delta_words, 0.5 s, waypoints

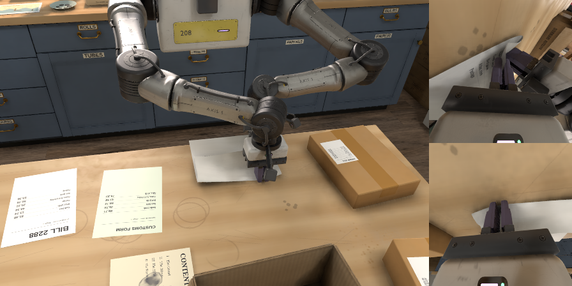R 128 630 653, 0 100 1, -98 0 -18, 8. L 133 618 717, -3 64 -77, 10 -77 -63, 2. Base. Camera 1503, 1 63 78, 100 -1 0

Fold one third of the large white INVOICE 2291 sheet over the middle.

R right 4 up 16 away 1 tipaway 0 open 1 L left 1 up 1 away 1 tipaway 0 close 2 B500500500
